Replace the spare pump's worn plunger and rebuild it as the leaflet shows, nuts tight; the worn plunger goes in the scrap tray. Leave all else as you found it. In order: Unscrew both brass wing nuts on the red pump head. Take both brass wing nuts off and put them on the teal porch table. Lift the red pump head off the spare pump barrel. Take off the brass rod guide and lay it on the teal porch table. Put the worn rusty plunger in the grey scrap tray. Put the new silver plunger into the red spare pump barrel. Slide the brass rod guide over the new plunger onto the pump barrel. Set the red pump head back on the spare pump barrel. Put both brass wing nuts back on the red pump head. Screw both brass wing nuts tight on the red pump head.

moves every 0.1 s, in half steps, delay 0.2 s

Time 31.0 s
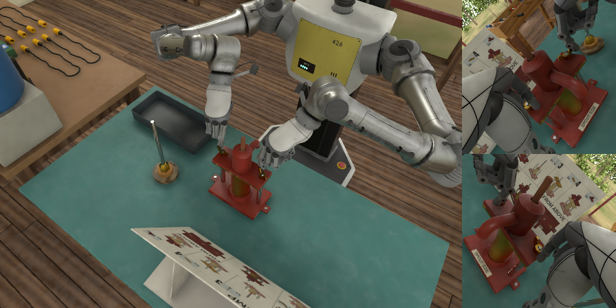C552 R493678405500600500482500402042t512508634i518587635m506547580r489543572e447660492 L528678381500600500587500550042t512492634i517414635m506453580r489457571e628651364

R510500470i499508500 L498498468i500492500
R523498476i499509500 L510498470i499492500
R532498486i500508500 L521498476i498493500
R537498498 L530498485
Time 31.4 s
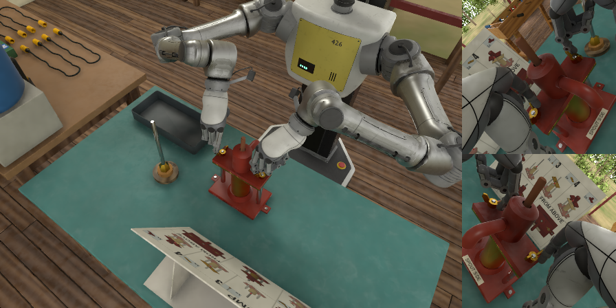C552 R492679398500600500482500402044t512508634i515590636m506547580r489543572e450660487 L526678376500600500587500549045t512492634i518409636m506453580r489457571e629651364

R533496507i502503499e510506482 L532498492
R522496510 L524498498
Ri502498500 L510498501i498503500
R503498503i502496501 Li498505500
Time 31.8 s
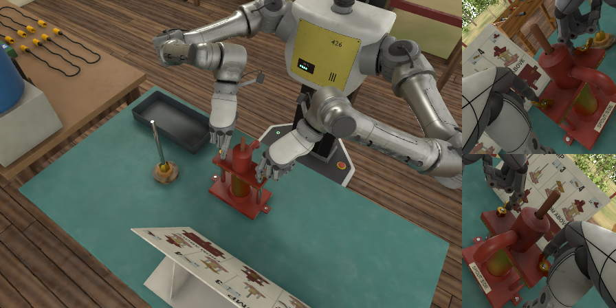C552 R499679398500600500481500402048t512508634i515598635m506547580r489543572e451660484 L531679372500600500587500549049t512492634i517401635m506453580r489457571e635651364

Ri502495501 Li499506500
Ri502495501 Li500507500
R504498506i502495501 L507498504i500507500
R509498518i501495500 L517498512
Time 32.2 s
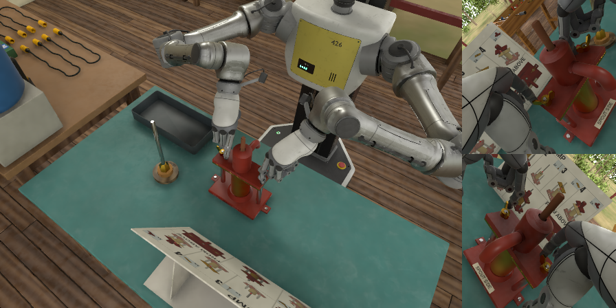C552 R499679398500600500481500402047t512508634i516597635m506547580r489543572e451660484 L532679372500600500587500549048t512492634i515403635m506453580r489457571e635651364

R511498529i501495500 L523496520i500506500
R507498534i500494500 L518496527i501506500
R495498534 L510496531i501506500
R481498530i500493500 L499498534
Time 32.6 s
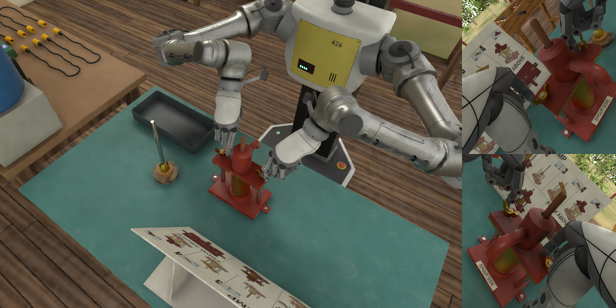C552 R501679402500600500481500402047t512508634i517596635m506547580r489543572e450660486 L535679375500600500587500549047t512492634i515405635m506453580r489457571e638651364

R472498520 L487498532
R467498510i499495500 L476498526i502503501
R466498499 L469498517i502501501
R471498486i498500500 L466500505i502499501
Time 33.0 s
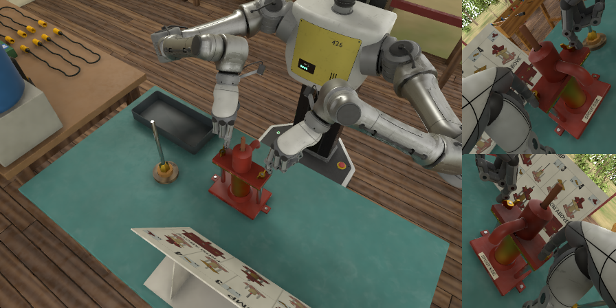C552 R497678406500600500482500402044t512508634i518591635m506547580r489543572e447660492 L534678381500600500587500550044t512492634i515410635m506453580r489457571e634650364

R479500476i498502500 L468500495i502497500
R489500471i498505500 L474500483i501495500
R500500468i498507500 L483500475i501494500
R512500470i498508500 L493498470i500492500
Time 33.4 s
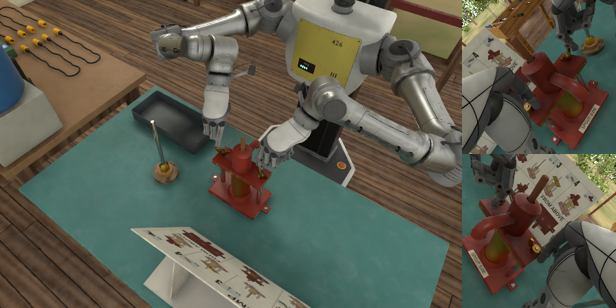C552 R492678403500600500482500402042t512508634i517586635m506547580r489543572e448660491 L528678381500600500587500549043t512492634i517413636m506453580r489457571e628650364

R523498476i499508500 L507498468i499492500e507514498
R532498486i500507500e514506471 L518498472i498494499e518512498
R537496498i501505500 L526498479i498495499
R534496512i502503500 L531498490i498498499
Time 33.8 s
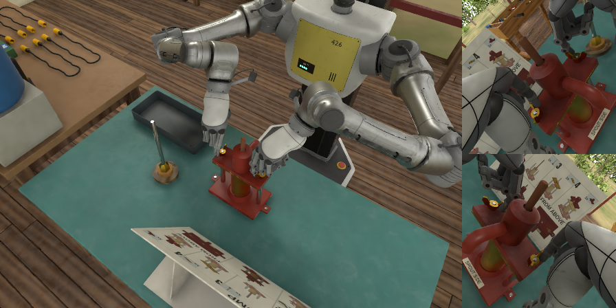C552 R494678397500600500481500402046t512508634i514593636m506547580r489543572e450660486 L526678375500600500587500549046t512492634i518406636m506453580r489457571e630652364

R528496522i503500500 L534496501i498501500
R519498530i503498500 L531498515i498503500
R510498533i502495500 L526498522i498505500
R497498535i502493500 L517498529i499507501
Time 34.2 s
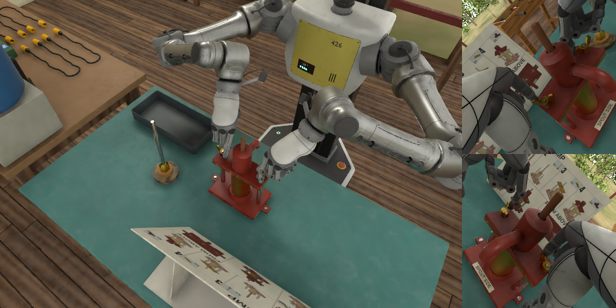C552 R500678400500600500481500402049t512508634i515600635m506547580r489543572e451659485 L533678373500600500587500549049t512492634i516400635m506453580r489457571e636652364

R485498531i501491501 L507496534i500508501
R473498523i500491501 L495496534i501509501
R468498512i499491501 L483498530i502508501
R466498501 L473498523i503506501
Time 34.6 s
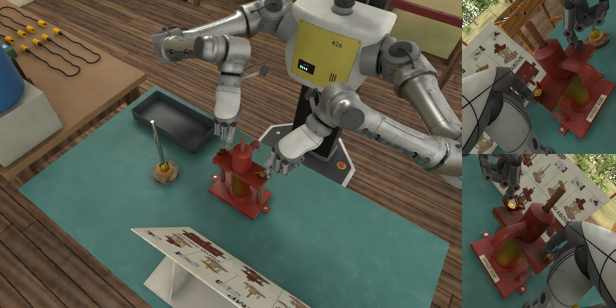C552 R499678406500600500482500402047t512508634i518597635m506547580r489543572e448660491 L536678378500600500587500550047t512492634i514404635m506453580r489457571e637651364

R468498489i498497500 L468498514i503503500
R474500476 L467500504
R484500471i497503499e508508484 L469500492i502497500
R498500468i499504499e514508471 L477500480i501494500
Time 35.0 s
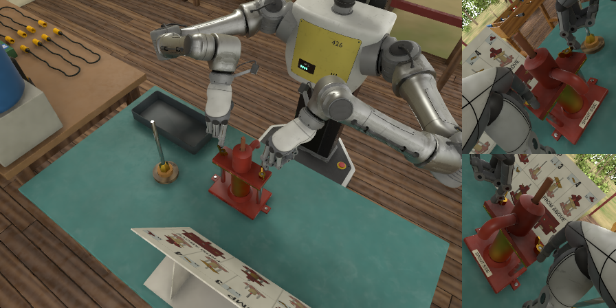C552 R493678405500600500482500402043t512508634i518587636m506547580r489543572e447660493 L530678382500600500587500550042t512492634i516413636m506453580r489457571e630650364

R512498470i500504500 L486500474i501493500
R522498478 L499498472i499495500
R528498486 L509496474i499498500
R528498497 L516498478
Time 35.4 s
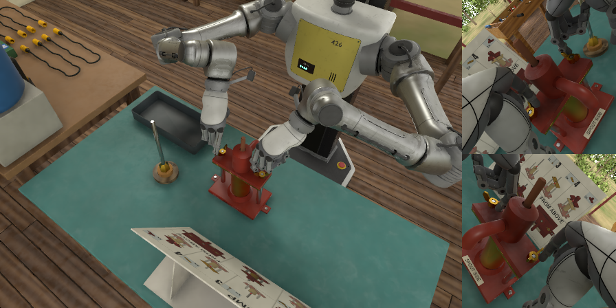C552 R493678398500600500482500402045t512508634i516593635m506547580r489543572e450660487 L526678377500600500587500549045t512492634i518408636m506453580r489457571e628651364

R526496505 L518498485
R520498509 L517498493
R515498512 L518498498
R509498510 L513498500
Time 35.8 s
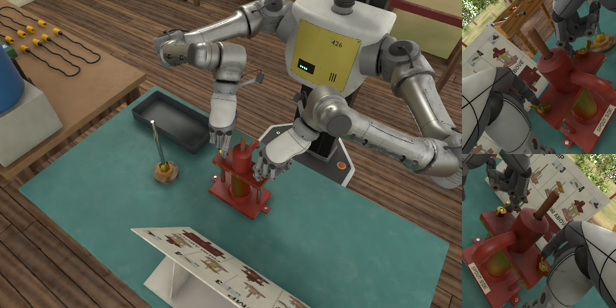C552 R498678397500600500482500402046t512508634i516593636m506547580r489543572e451660484 L529678372500600500587500549046t512492634i517406636m506453580r489457571e632651364

L506498502
R492500497 L492500506
R482502492 L480502508
R477502492 L476502513
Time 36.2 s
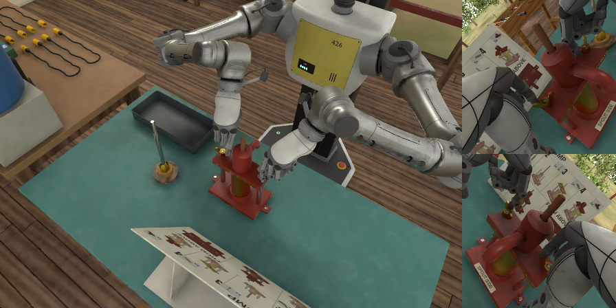C552 R500678398500600500482500402046t512508634i516593636m506547580r489543572e451659484 L531678372500600500587500549046t512492634i517406636m506453580r489457571e633651364

R478502497t500501500i500498500 L482500517i500502500
R487500500t500503500i500496500 L490498511t501497500i500505500
R498498499t501506500i500494500 Lt501495500i500507500
R501498496t501508500i500492500 L496500499t501492500i499508500
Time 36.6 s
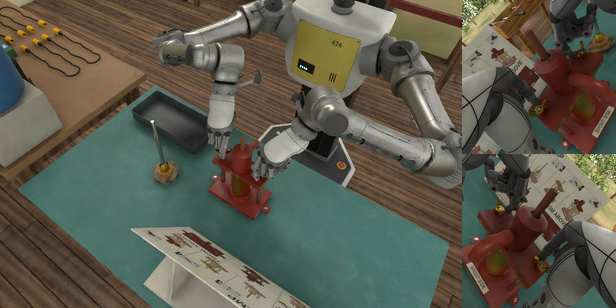C552 R495679397500600500482500402045t512509634i516592636m506547580r489543572e450660486 L526679375500600500587500549045t512492634i517408636m506453580r489457571e629651364

R501498492t501509500i500491500 L493500496t502491500i500509500
R499500491t501509500i500490500 L491500495t501491500i500498500
R497500490t501507500i500502500 L491500495t501493500
R498500489t501507500m500501500 L491500495t501493500
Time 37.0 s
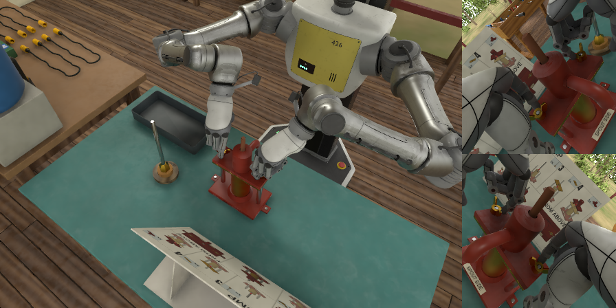C552 R495679395500600500482500402030t513518634i516582636m506546580r489543572e451660484 L525679374500600500587500549031t513482634i516417636m506453580r489457571e628651364

R499500489t501508500 L491500495t501492500
R498500493t500501499i501491499r500500499 L492500497t500498499i501506499
R498500495t499497500i500499500 L494500498t500501500i500500499
R499498496t500501500i500498500 L496498499t500499500i500502500
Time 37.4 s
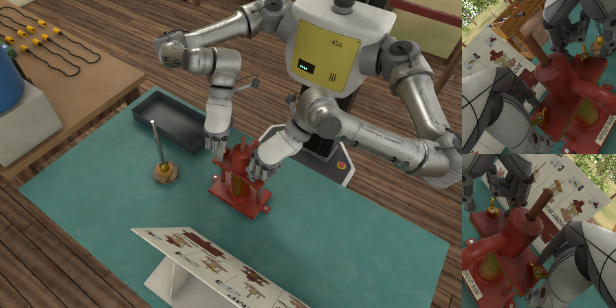C552 R494679392500600500482500402023t515527634i516585636m506547580r489543572e452660483 L523679372500600500587500549025t515473634i516412636m506453580r489457571e626651364

Rt500502501i499498500 L498498499i499504501
R502498501t501503500i500492500r500500501 L499498502i500508500
Rt501504500 L499498502t500497500i500510500
Ri500494500 Li500511500
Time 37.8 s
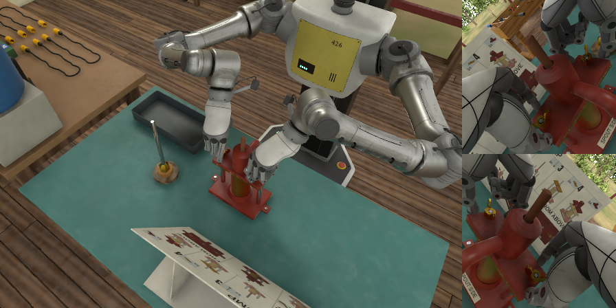C552 R494679391500600500482500402020t515527634i516580636m507547580r489543571e452660483 L522679372500600500587500549021t515472634i516417636m506453580r489457571e625652364

Rt500503499i500495499 Lt501491498i501509499m500500499r500500499
Rt501514496i502484496m500500497r500501497 Lt500501500i500501500m500500501r500500501
Rt500499500i500499500m500499500r501500500 Lt500501500i500501500m500500501r500500501
Rt499499501i499500501m500500501 Lt500500501i499503500
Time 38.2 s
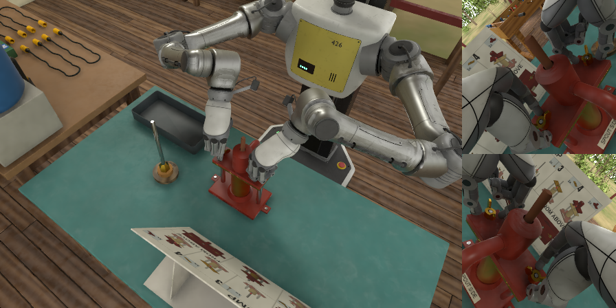C552 R494679391500600500482500402011t516532634i517571635m507547580r489543572e452660483 L522679372500600500587500549009t516466633i517429635m506453579r489456571e625652364

Rt499499500i499500500m500500501r500500501
Rt500508498i501491498m500500497r500500497 Lt501497500i500504500
Rt500499501i500500501m500500501r499500500 Lt500496500i500504500
Rt499497501i499503501m500500501r500500501 Li500504500
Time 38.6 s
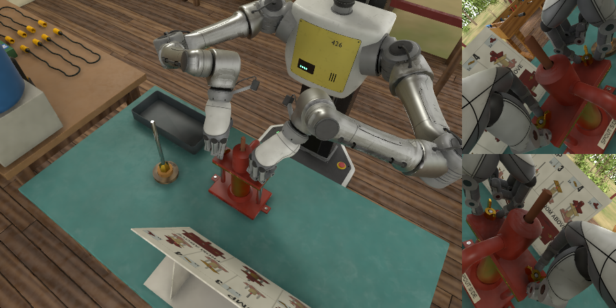C552 R494679391500600500482500402007t516534633i517568635m507547580r489543571e452660483 L522679372500600500587500549009t516467634i516431635m507453580r489456572e625652364

Rt500502500i500497499m500500501r500500501 Lt500497500i500504500
Rt501511497i502488496m500500497r500500497 Lt500496499i501505499m500500499r500500499
Rt501514496i502486496 Lt501490497i502510497m500500497r500500497
Rt501512497m500500496r500500497 Lt501486495i502513495m500500496
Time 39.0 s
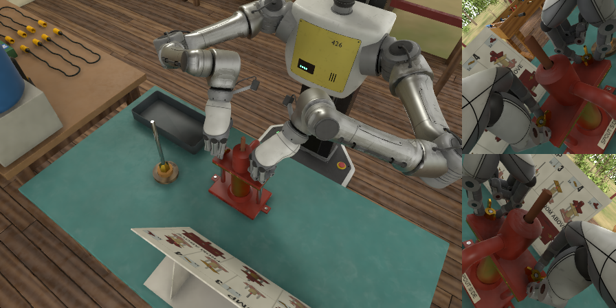C552 R494679391500600500482500402006t516535634i517566635m507547579r489543571e452660483 L522679372500600500587500549005t516465634i517434636m507453580r489456572e625652364

Rt500509497i501491497m500500497r500500497 Lt501487496r500500497
Rt500505499i501495499m500500497r500500497 Lt501487496i502513496m500500497r500500497
Rt500503499i501497499m500500497r500501497 Lt501487496m500500497r500500497
Rt500504499m500500497r500501497 Lt501487496m500500497r500500497
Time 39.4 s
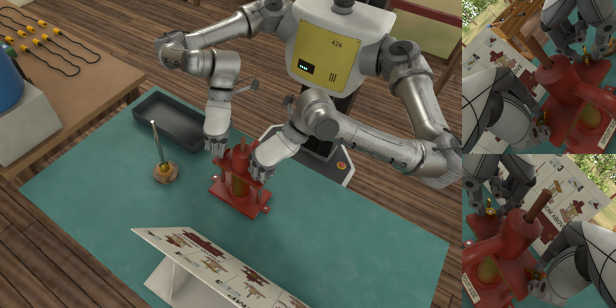C552 R494679391500600500482500402004t516536633i517565635m507547575r489543566e452660483 L522679372500600500587500549003t516463634i517435635m507453577r489456568e625652364

Rt500504499i500496499m500500497r500501498 Lt501487496m500500497r500499497
Ri500495499m500501498r500501499 Lt501487496m500500497r500499497
R501498503500496500500 L501496503500496500500t501487496m500500497r500499497
R501496503500490500500 L501494503500490500500t501487496m500500497
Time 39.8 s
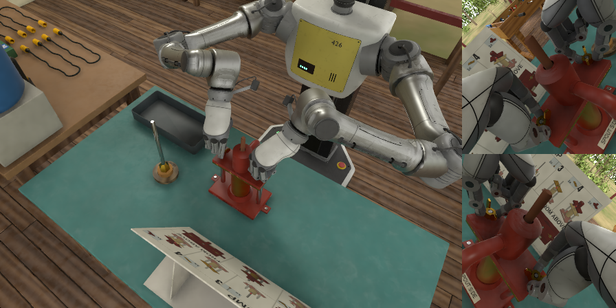C552 R494679391500600500482500402005t516536634i517565635m507547571r489545563e452660483 L522679372500600500587500549003t516463634i517435635m507453572r489455563e625652364

R501492503500486500500 L501492503500486500500t501487496m500499497r500499498
R501490503500484500500 L501490503500484500500t500492498i501509497
R501486503500488500500 L501486503500488500500t501494499i501507498r500499499
R501482503500494500500 L501482503r500499500
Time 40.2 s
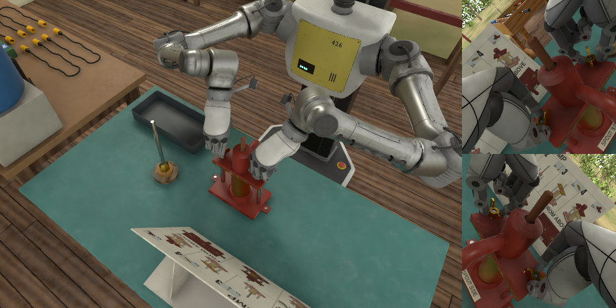C552 R494679391500600500490500401005t516536634i517565635m507548570r489545563e452660483 L522679372500600500583500556003t516463634i517435635m507452569r489455561e624650364

R501472503 L501472503t501494498i501506498r500500501
R501462504e506488489 L503462503m500500501
R502466524500502500500 L521468512498502499500r500500501e506492500
R507490560500508500500 L552490526498506499500m500500502r500500501
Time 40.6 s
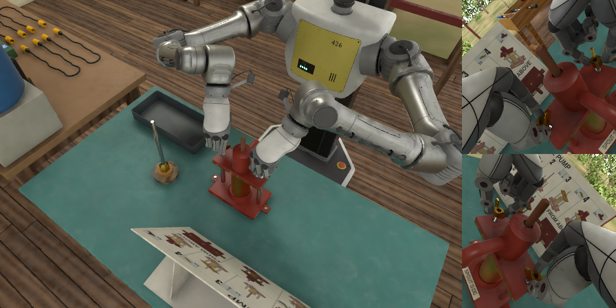C552 R494674391500600500494500400005t516536634i517565635m507548570r489545563e452657482 L522674372500600500581500559004t516464634i517435635m507452568r489454561e623646365

R510512588500512500500t500506499i501494498 L577512539500510500500
R512522599500512500500t500507499i501492498m500500499r500501499 L589522543502512501500t501492498i501508498m500501500
R510540594500516500500t500509498i501491498 L586540540500512500500t501491498i501510497m500500499r500500499
R507564578502526501500t501511497i502490497m500501498r500501498 L571562535501510498500t501490497i501511496m500499498
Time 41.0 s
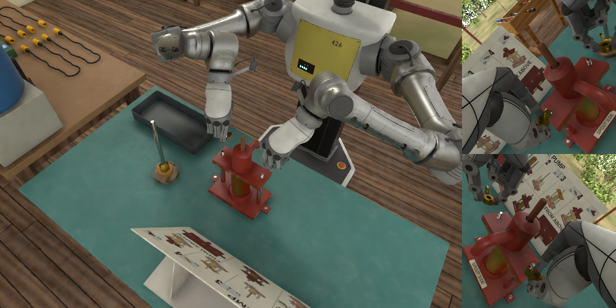C552 R495673405500600500488499401005t516536634i517565635m507548570r489545563e447658493 L534673378499600499584501555004t516463634i517434635m507452570r489454562e637648364

R505584554503532499500t501512496i502489496e494542530 L549584523503506499500t501488497i502513496
R504596527503534499500t501513496i502488496e504552508 L526598511503504499500t501487496i502513496r500499499
R501602509503536499500t501513496e510556495 L511604506t501486496
R501602503502538501500t501513496e515558486 L503604503t501487496
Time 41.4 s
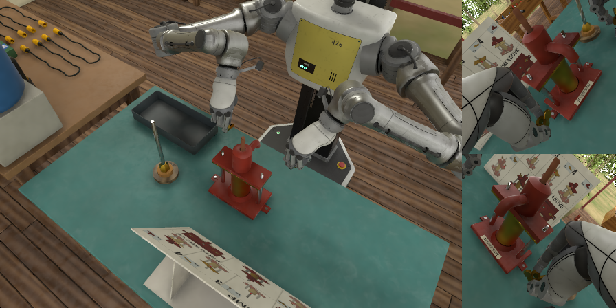C552 R497691420500600499465499406004t516536634i517564635m507549568r489546561e445666501 L547691384499600500587501549004t516463634i517435635m507451568r489454561e650657366

R501594503501534503500t501513496 L501594503t501487496
R503576503499526502500t501512496 L501574503
R501556503500518500500t501512496 L501556504t501487496
R501540503t501512496 L501538503t501487496
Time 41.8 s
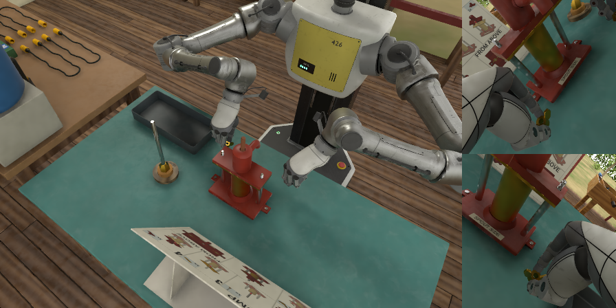C552 R497710420500600500445500417004t516537634i517564635m507549568r489546560e448678499 L548710384500600500587500549004t516463634i517435635m507451568r489453560e652667367

R501524503t501508498i501492497m500500499 L501522503t501487496
R501508503t500504499i500495498 L501510503t501487496
Rt500504499m500499501r500500501 Lt501487496
Rm500499502 Lt501487496
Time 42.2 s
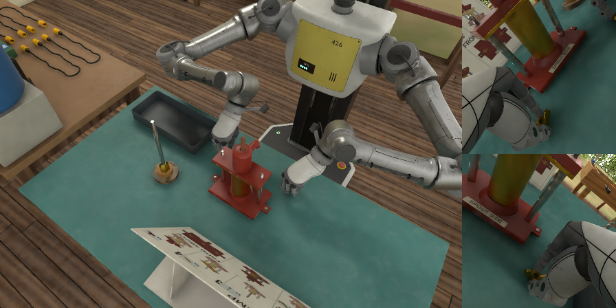C552 R497718420500600500440500420004t516536634i517565635m507549568r489546560e449681499 L548717384500600500587500549004t516463634i517435635m507451568r489453560e653671368

Ri501495499r500499501 Lt501487496
Lt501487496
Ri500496499m500500501 Lt501490497i502511497
Rt500502499i500498499 Lt500496499i500504499
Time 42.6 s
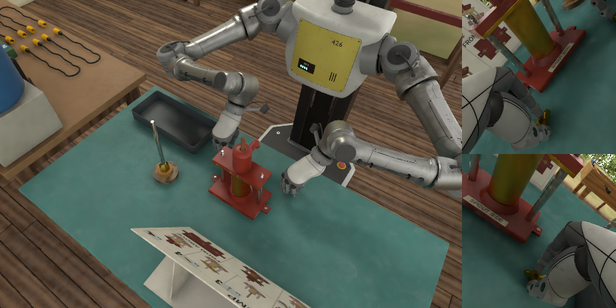C552 R497718420500600500440500420005t516536634i517565635m507548569r489546562e449681499 L548718384500600500587500549004t516463634i517435635m507451568r489453560e653671368

Rt500499500i500500499m500500499r500501500 Lt500501500i500499500
Rm500500499 L500500500
Rt500499500i500501500 Li500499500
Rt500499500i500501500 Lt500501500i500499500
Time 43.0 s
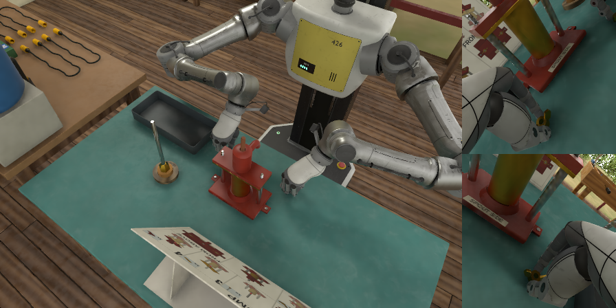C552 R497718420500600500440500420006t516534634i517566635m507548569r489546562e449681499 L548717384500600500587500549006t516464634i517434635m507451568r489453560e653671368

Rt500497500i500503500 Lt500502500i500497500
Rt499494500i500507500m500500502r500499502 Lt499507500i499492500m500500502r500501503
Rt499493500i499508501m500497504r500498505 Lt498511500i499488500m500502507r500501505
Rm500499507r500498507 Lt498512500i499488500m500501505r500501506
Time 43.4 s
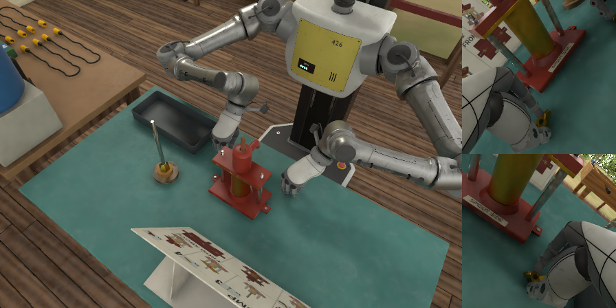C552 R497718420500600500440500420010t516532634i517568635m507548569r489546562e449681499 L548718384500600500587500549008t516466634i517433635m507451568r489453560e653671368

Rm499500507 Lt498509500i499491500m500502505r500501506
Ri500501500m499500503r500499504 Lt499506500i500495500m500500506r500502505
Rm500500502 Lt500499500i500501500m500500506r500502504
Rm500500503 Lt500497500i500503500
